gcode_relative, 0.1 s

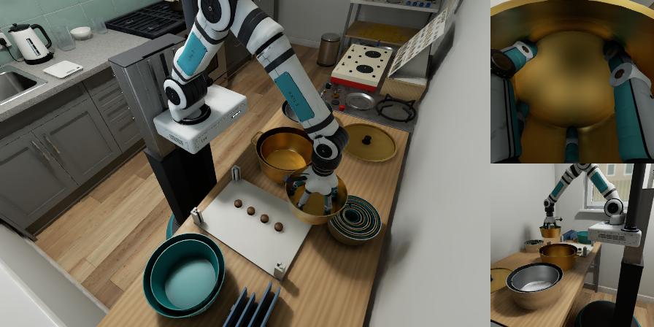R 584 10 159, -1 1 -100, 15 99 0, 125, tips 0 -73 148, 67 -23 154, 41 56 154, -41 56 155, -68 -22 154. Base. Camera 706 -472 835, -43 52 -74, 79 61 -3

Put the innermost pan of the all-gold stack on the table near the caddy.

G91 G1 X16.8 Y-17.2 Z-0.2 A0.0 B0.0 C0.0 S158.1
